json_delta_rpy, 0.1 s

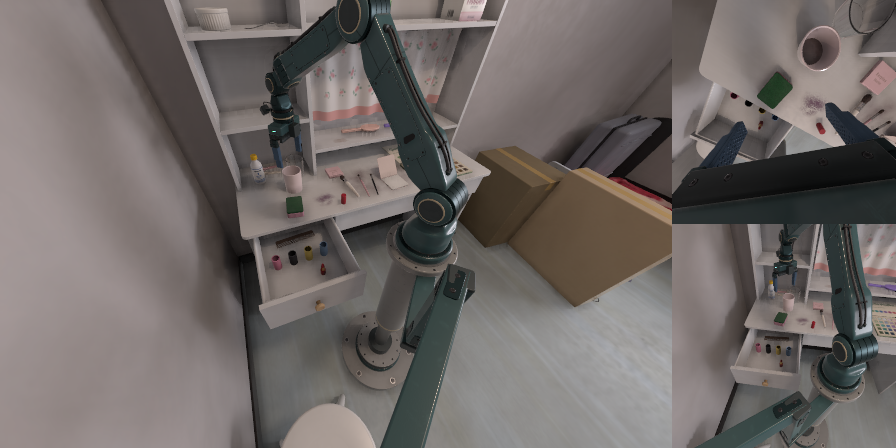R 488 -157 382, 0 0 -100, 0 -100 0, 110. Camera 53 426 774, 28 -64 -72, -91 -41 0

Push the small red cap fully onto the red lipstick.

{"arm": {"position": {"x": 0.0, "y": -0.1, "z": 0.0}}}
